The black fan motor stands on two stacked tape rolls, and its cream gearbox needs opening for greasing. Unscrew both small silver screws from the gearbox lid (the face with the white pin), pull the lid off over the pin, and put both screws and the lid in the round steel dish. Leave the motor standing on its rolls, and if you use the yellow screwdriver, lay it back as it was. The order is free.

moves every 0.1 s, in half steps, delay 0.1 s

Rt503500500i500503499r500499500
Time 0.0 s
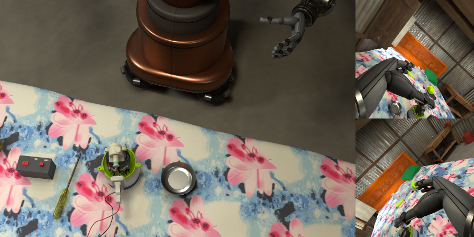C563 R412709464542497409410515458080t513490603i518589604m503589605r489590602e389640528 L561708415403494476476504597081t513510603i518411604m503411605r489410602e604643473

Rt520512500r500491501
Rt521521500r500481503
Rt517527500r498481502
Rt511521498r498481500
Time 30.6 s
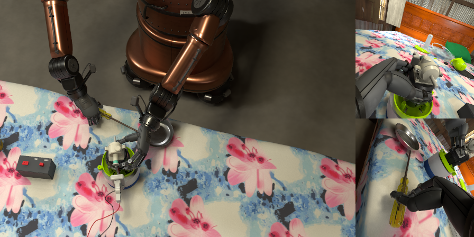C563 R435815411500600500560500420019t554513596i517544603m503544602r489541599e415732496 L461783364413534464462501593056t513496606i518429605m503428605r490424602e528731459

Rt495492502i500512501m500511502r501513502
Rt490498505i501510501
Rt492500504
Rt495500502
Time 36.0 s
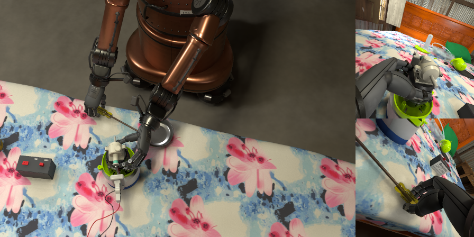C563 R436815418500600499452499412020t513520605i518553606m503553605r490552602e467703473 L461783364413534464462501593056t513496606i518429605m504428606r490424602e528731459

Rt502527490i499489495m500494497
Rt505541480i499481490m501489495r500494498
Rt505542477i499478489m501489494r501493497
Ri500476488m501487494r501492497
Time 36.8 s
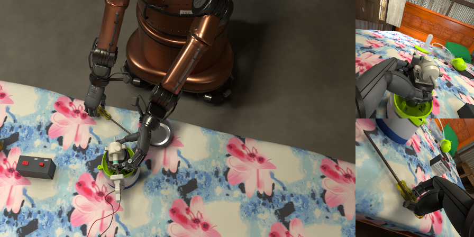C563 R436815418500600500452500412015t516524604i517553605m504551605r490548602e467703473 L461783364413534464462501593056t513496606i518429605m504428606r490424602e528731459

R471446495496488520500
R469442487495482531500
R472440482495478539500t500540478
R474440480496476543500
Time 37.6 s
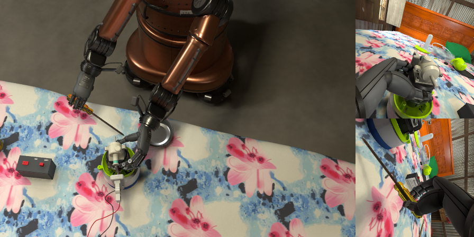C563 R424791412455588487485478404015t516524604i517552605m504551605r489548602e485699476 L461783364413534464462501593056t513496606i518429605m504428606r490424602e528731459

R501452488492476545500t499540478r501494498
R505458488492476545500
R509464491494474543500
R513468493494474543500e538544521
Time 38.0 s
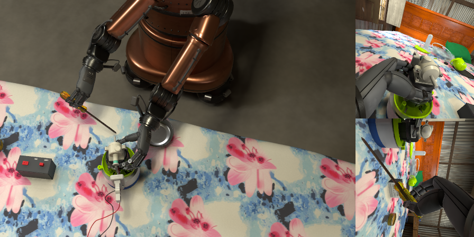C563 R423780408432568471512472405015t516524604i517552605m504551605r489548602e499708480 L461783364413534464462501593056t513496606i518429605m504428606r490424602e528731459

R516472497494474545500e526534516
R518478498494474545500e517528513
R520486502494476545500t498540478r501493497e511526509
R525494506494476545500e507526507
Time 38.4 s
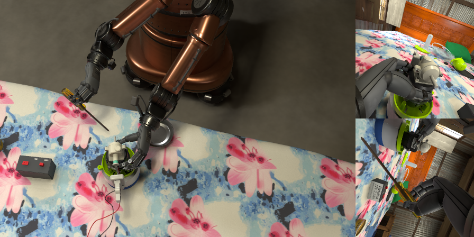C563 R426772406422541453540476412015t515524604i517552605m504551605r489548602e505716484 L461783364413534464462501593056t513496606i518429605m504428606r490424602e528731459

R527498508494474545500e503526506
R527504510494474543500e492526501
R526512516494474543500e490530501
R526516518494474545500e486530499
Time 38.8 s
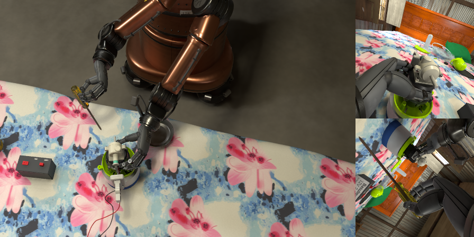C563 R432771407423511437562490422015t514524604i517552605m504551605r489549602e505722485 L461783364413534464462501593056t513496606i518429605m504428606r490424602e528731459

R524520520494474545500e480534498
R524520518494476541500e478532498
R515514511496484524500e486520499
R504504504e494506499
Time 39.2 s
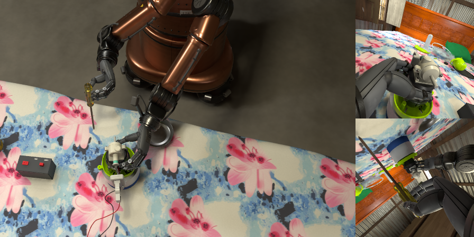C563 R438775411437484424576510436015t514524604i517552605m504551605r489549602e502729485 L461783364413534465462501593056t513496606i518429605m504428606r490424602e528731459

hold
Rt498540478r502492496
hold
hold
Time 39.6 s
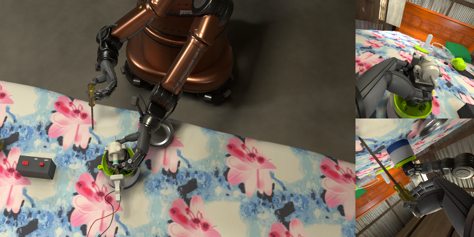C563 R439775411440482422577512438015t514523604i517552605m504551605r489549602e501730485 L461783364413534465462501593056t513496606i518429605m504428606r490424602e528731458

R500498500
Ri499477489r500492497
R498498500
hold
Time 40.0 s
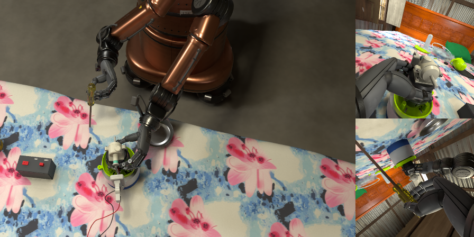C563 R439775411440482422577512438015t512523604i518551605m505551605r490550602e501730485 L461783364413534465462501593056t513496606i518429605m504428606r490424602e528731458

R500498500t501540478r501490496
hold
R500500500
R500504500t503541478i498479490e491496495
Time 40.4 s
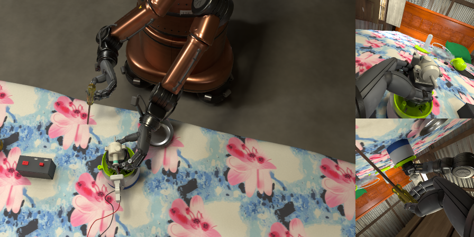C563 R439775411440482422577512438015t511523604i519551605m505551605r489551603e501729485 L461783364413534465462501593056t513496606i518429605m504428606r490424602e528731458

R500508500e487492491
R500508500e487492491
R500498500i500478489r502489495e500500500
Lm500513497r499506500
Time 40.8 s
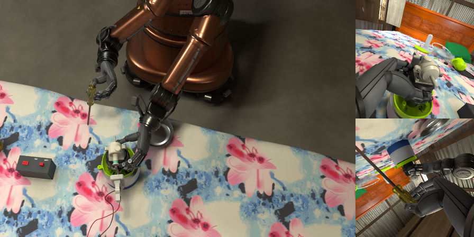C563 R439776411440481422577512438015t510523604i516551605m504551605r489551603e499728483 L461783364413534465462501593056t513496606i518429605m504428606r490424602e528731458

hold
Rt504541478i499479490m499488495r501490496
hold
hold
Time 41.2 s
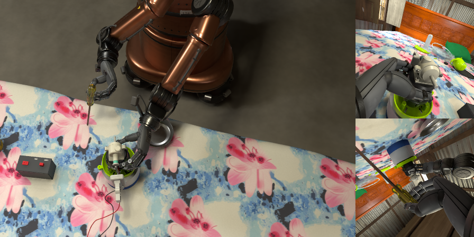C563 R439776411440482422577512438015t511523604i518551605m504551605r490551602e500728484 L461783364413534465463501593055t513496606i518429605m504428605r489424602e528731459

R500500502t503539481i500479491m501490496r501492497
Rt500519494i501490496m501496498r500497499
Rt499500500i500501500m500501500r500501500
Rt499498500i499502500m500503500r500503500
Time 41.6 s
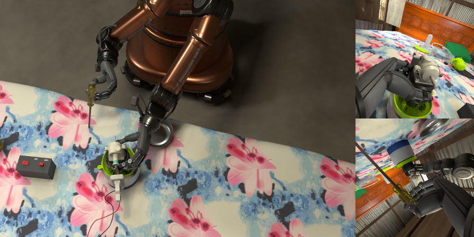C563 R439776411440482422577512438016t512522604i518551605m503551605r490550602e500729484 L461783364413534465463501593055t513496606i518429605m504428605r489424602e528731459

Rt499496499i499504500m500505500r500505500
Rt500489499i500513500m500513500r500511500
Rt501489499i500516499m500513500r500514500
Rt501493500i501510500
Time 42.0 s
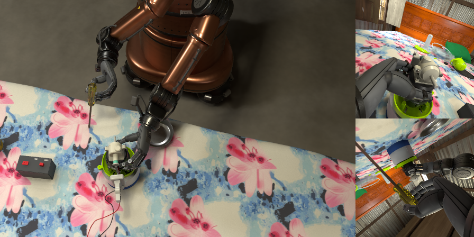C563 R439776411440482422577512438027t511517604i516557605m503557605r490556602e500729484 L461783364413534465463501593055t513496606i518429605m504428605r489424602e528731459

Rt501499500i501503500
Rt500501501
hold
hold
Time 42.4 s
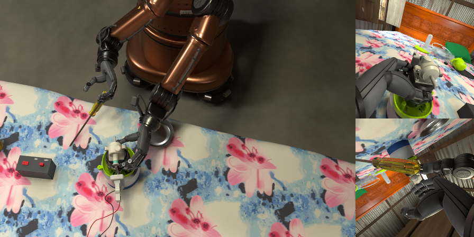C563 R439776411440482422577512438043t512511604i517567605m503567605r490567602e500729484 L461783364413534465463501593055t513496606i518429605m504428605r489424602e528731459

Rt500501500
hold
hold
R498524502507502489500t500497500i500503500m501503500r500504500e483484487
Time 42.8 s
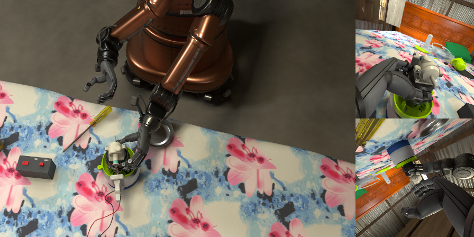C563 R439776411440482422577512438042t512512605i517566605m503567605r490567602e500729484 L461783364413534465463501593055t513496606i518429605m504428605r489424602e528731459

R498550504516504476500e462468475
R498556504520504472500i500503500e451464472
R498556504520502472500m500501500e446468475 Lm500512498r501507500
R496556504520502472500e454484482
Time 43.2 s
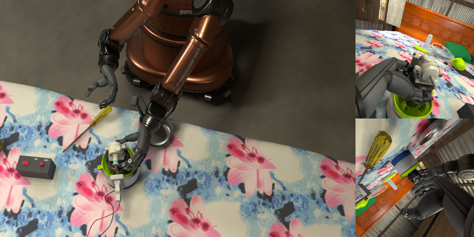C563 R438787412436501423577507437047t512509605i518569605m504569605r490570602e493723480 L461783364413534465463501593055t513496606i518429605m504428605r489424602e528731459

R496556502518504474500
R496556502514502479500e469510495
R498554502511502483500e459510494
R498552502507502491500e459518496
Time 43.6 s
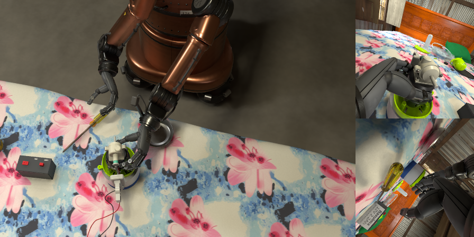C563 R437800413437522426576501436048t512509605i518570605m504569605r490570602e484723477 L461783364413534465463501593056t513496606i518429605m503428605r489424602e528731458

R500546502e466526499
R500528502
R500508500500500498500
hold
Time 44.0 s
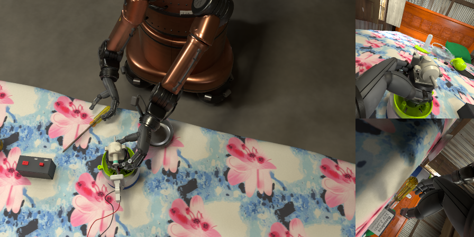C563 R437809413437525426576500435048t512509605i518570605m504569605r490570602e477727476 L461783364413534465463501593055t513496606i518429605m503428605r489424602e528731458

hold
R498506498500498500500
R498516498e482510502
R498520498e474510500
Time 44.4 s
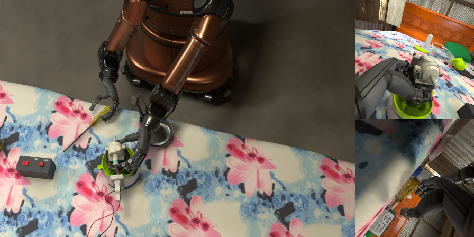C563 R437810413438525426576500436048t512509605i518570605m504569605r490570602e477728476 L461783364413534465463501593056t513496606i518429605m503428605r489424602e528731458

R496520498e478510502
Re486508501
R500502500
hold
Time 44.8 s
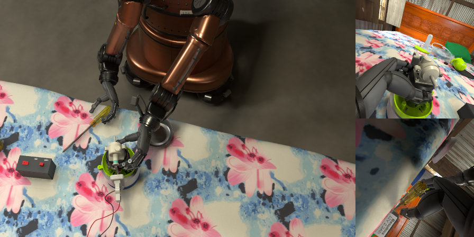C563 R436813412438525426576500436048t512509605i518570605m504569605r490570602e472730477 L461783364413534465463501593055t513496606i518429605m503428605r489424602e528731458

R500500500502500500500
hold
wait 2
R500502500
R500504500
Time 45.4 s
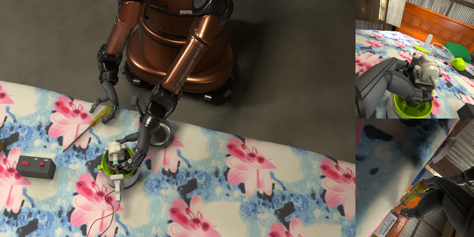C563 R436813412438526426576500436048t512509605i518570605m504569605r490570602e472730477 L461783364413534465463501593055t513496606i518429605m503428605r489424602e528731459

R500504502
R500504502
R500504500
hold
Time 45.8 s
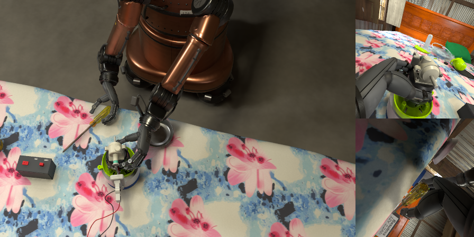C563 R436815412438526426576500436048t512509605i518570605m504569605r490570602e472731477 L461783364413534465463501593055t513496606i518429605m503428605r489424602e528731459

R500500500
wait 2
Rt500505500i500495500m500495500r500495500
hold
R500498500t500505500i500495500m500495500r500495500
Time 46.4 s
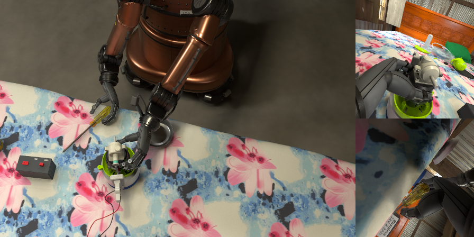C563 R436815412438526426576500436044t512511605i517568605m504567605r490568602e472731477 L461783364413534465463501593055t513496606i518429605m503428605r489424602e528731459

Rt500504500i500495500m500495500r500495500
Rt500504500i500495500m500495500r500495500
Rt500504500i500495500m500495500r500495500
Rt500504500i500495500m500495500r500494500
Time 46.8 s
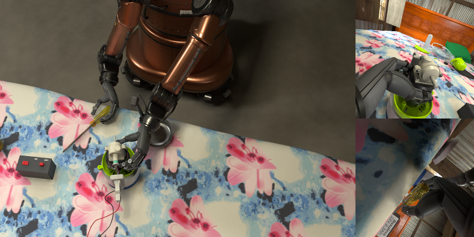C563 R436815412438526426576500436033t512516605i517561605m504561605r490562602e472731477 L461783364413534465463501593055t513496606i518429605m503428605r489424602e528731459

Rt500505500i500496500m500495500r500494500
Rt500505500i500495500m500495500r500494500
Rt500505500i500495500m500495500r500494500
Rt500505500i500495500m500495500r500494500
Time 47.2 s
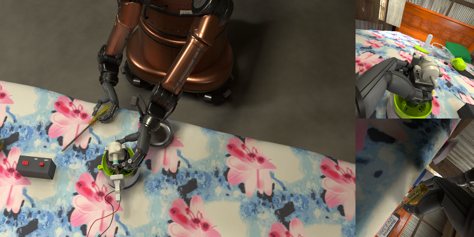C563 R436815412438526426576500436022t513521605i517556605m504555605r490555602e472731477 L461783364413534465463501593055t513496606i518429605m503428605r489424602e528731459

Rt500505500i500495500m500495500r500494500
Rt501508498i500496499m500498499
Rt502525490i500488495m500494497
Rt505538480i499480491m500490495
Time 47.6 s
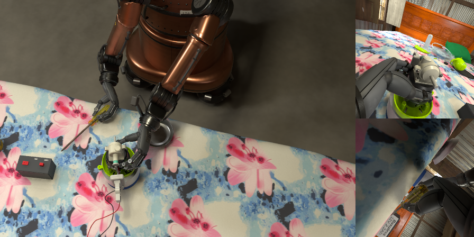C563 R436815412438526426576500436017t513523605i518553606m503553606r490549603e472731477 L461783364413534465463501593055t513496606i518429605m503428605r489424602e528731459

Rt505539477i499477489m501487494
Rt505538478i499475488m501484493r500499500
Rt504536479i501473488
hold
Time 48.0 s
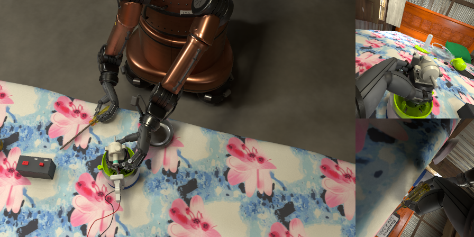C563 R436815412438526426576500436014t514528604i518554605m503554606r490548603e472731477 L461783364413534465463501593056t513496606i518429605m503428605r489424602e528731459

hold
hold
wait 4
Rt502536479m501484492
hold
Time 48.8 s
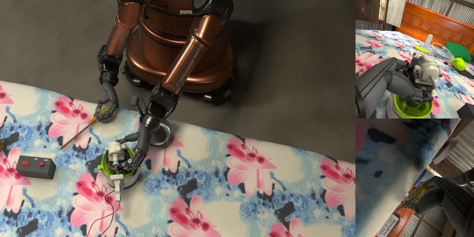C563 R436815412438526426576500436014t514527604i517554605m503554606r490547602e472731477 L461783364413534465463501593056t513496606i518429605m503428605r489424602e528731459

hold
R502472502500498498500
R504446504498496496500
R509438509495490492500
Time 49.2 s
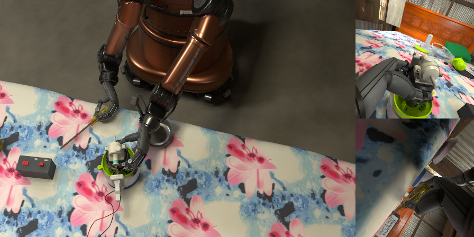C563 R436813412438526426577500436013t513527604i517554605m502554605r490547602e472729476 L461783364413534465463501593056t513496606i518429605m503428605r489424602e528731459

R516440517495484488500
R520442520495478484500
R522446524494474480500
R522448526492474479500
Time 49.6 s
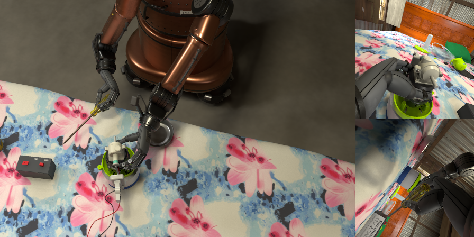C563 R440799415450529418583491445013t513527604i517554605m502554605r490547602e473718474 L461783364413534465463501593055t513496606i518429605m503428605r489424602e528731459

R522446524492472477500
R522446524492472477500
R522450524492472479500t502536480m502483492
R522456520490472479500
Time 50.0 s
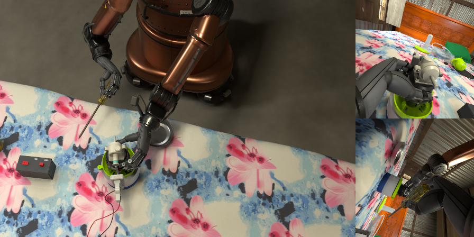C563 R446788421473531409590474464013t513527604i517554605m502554605r490547602e471712473 L461783364413534465463501593056t513496606i518429605m503428605r489424602e528731459

R520462518492472479500
R515468515492472479500e470498499
R513474511492474479500e440490501
R513476507492474477500e416480505
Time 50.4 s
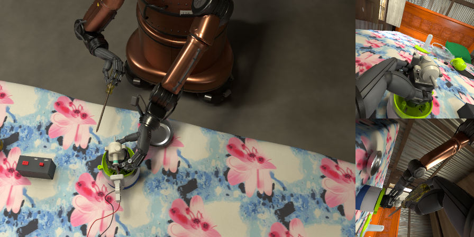C563 R451779425498528404589457486014t512527604i517553605m503554606r490547602e466711473 L461783364413534465463501593055t513496606i518429605m503428605r489424602e528731458

R512474505490472479500e417486509
R512480503492474481500e435500510
R512484497495478484500e453504510
R513490487495484488500e463504509
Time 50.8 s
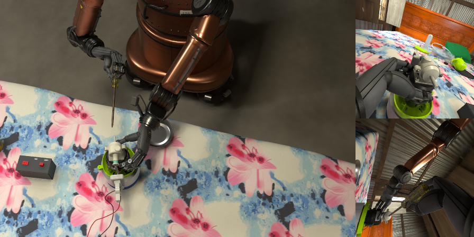C563 R455774426521521404582443505014t512527604i517553605m503554606r490547602e450708475 L461783364413534465462501593056t513496606i518429605m503428605r489424602e528731458

R514496475497492492500e471502509
R515502469e478506506
R513504467500498500500e482506506
R508502479
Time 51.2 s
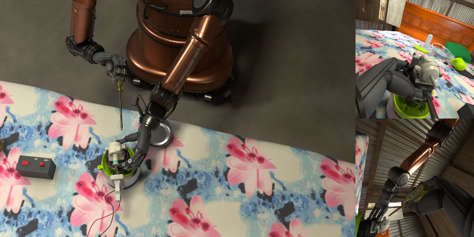C563 R458773421529517406577438513014t512527604i517553605m503554606r490547602e443709476 L461783364413534465462501593056t513497606i518429605m503428605r489424602e528731459

hold
R502498500
hold
R500500498
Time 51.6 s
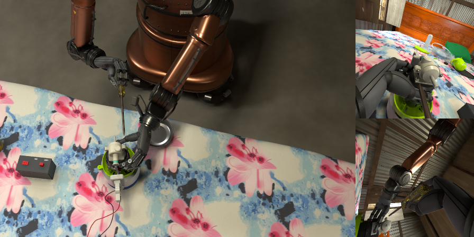C563 R459774418530517406577438513014t512527604i517553605m503554606r490547602e442710477 L461783364413534465463501593056t513497606i518429605m503428605r489424602e528731458

R501500492
R501500486e488506503
R500500482e484504505
R498498480e490506503
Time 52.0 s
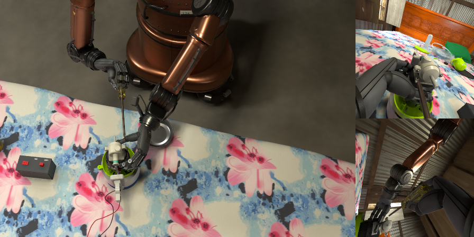C563 R460774416530517406577438513014t512527604i517553605m503554606r490547602e441710477 L461783364413534465463501593056t513497606i518429605m503428605r489424602e528731458

R500498480e496504502
R501500484
R499500490
Rt503536480m501482491
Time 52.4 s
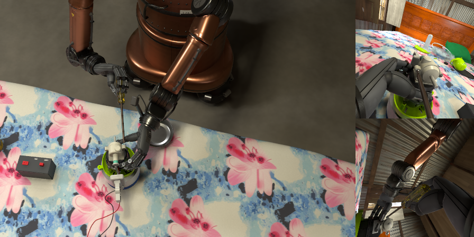C563 R460774412530517406577438513014t512527604i517553605m503554606r490547602e440711478 L461783364413534465462501593056t513497606i518429605m503428605r489424602e528731459

hold
R500498502
R500496500
R504494498m505482490
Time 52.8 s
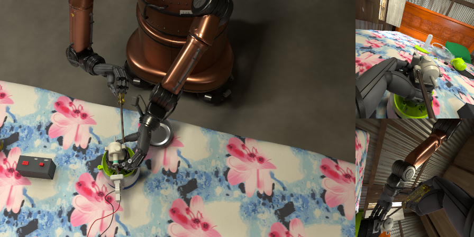C563 R460774412530517406577438513013t510527604i517552605m499553605r490547602e440712478 L461783364413534465462501593056t513497606i518429605m503428605r489424602e528731459

R508494495
R506494495
R504496496
R501498494
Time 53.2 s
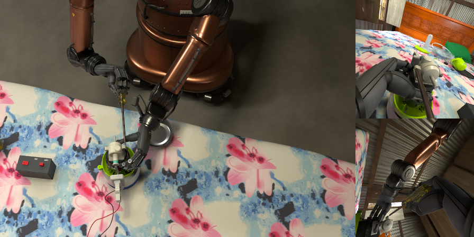C563 R460773411530518406577438513012t509527604i517552605m499553605r490547602e440711477 L461783364413534465463501593056t513497606i518429605m503428605r489424602e528731459

R501500494
R499500494
R499498494
R501498494
